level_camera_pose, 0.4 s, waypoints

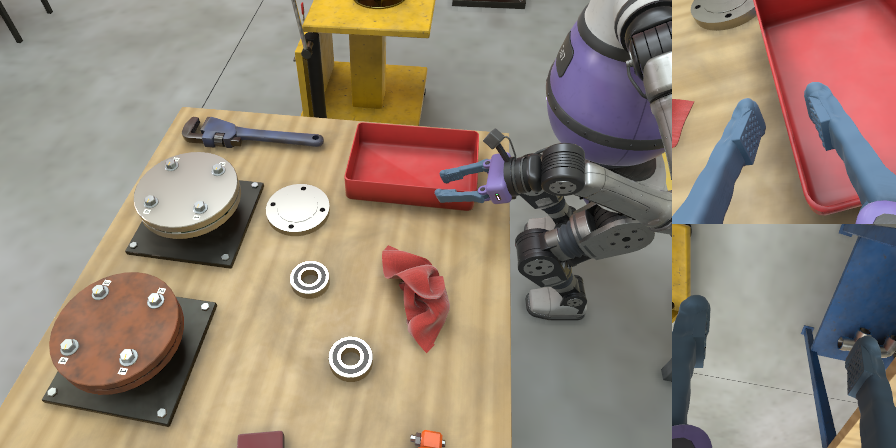R 260 608 1239, 0 100 0, -20 0 -98, 100. L 167 739 699, -85 44 30, 29 -8 95, 32. Camera 809, -5 77 64, 100 6 0
R565652560500600500480500402100 L542685425415544530529492595032

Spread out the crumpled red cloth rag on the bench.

L539667422415544529530493595060
